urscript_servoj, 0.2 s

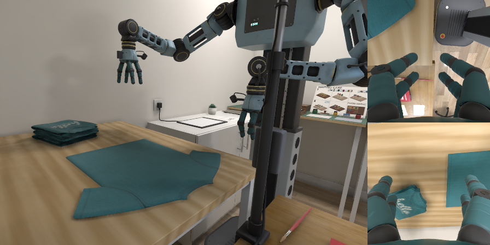R joints 24 51 -11 87 53 -104 -86, 469 -450 1101, 0 0 -100, 0 100 0, 112, tips 19 -66 131, 19 66 131, -19 66 131, -19 -66 131. L joints 10 26 -58 111 22 -94 65, 289 69 941, -1 0 -100, -100 -6 1, 34, tips 19 25 131, 19 -25 131, -19 -25 131, -19 26 131. Torso joints 930. Base. Camera 930 398 1114, -68 -71 -21, -73 69 4
servoj([0.4155, 0.8946, -0.1841, 1.5173, 0.9194, -1.8070, -1.4971]) # right
rq_move(0) # right
set_thumb([0.019, -0.066, 0.131]) # right
set_index([0.019, 0.066, 0.131]) # right
set_middle([-0.019, 0.066, 0.131]) # right
set_ring([-0.019, -0.066, 0.131]) # right
servoj([0.1807, 0.4488, -1.0207, 1.9406, 0.3911, -1.6402, 1.1299]) # left
rq_move(176) # left
set_thumb([0.019, 0.025, 0.131]) # left
set_index([0.019, -0.025, 0.131]) # left
set_middle([-0.019, -0.025, 0.131]) # left
set_ring([-0.019, 0.026, 0.131]) # left
set_torso([0.930])
set_base([0.000, 0.000, 0.0000])

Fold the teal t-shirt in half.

servoj([0.4149, 0.8953, -0.1834, 1.5147, 0.9200, -1.8054, -1.4999]) # right
servoj([0.1813, 0.4465, -1.0218, 1.9393, 0.3900, -1.6416, 1.1308]) # left
rq_move(177) # left
set_thumb([0.019, 0.025, 0.132]) # left
set_ring([-0.019, 0.025, 0.131]) # left
set_base([0.001, -0.007, 0.0004])
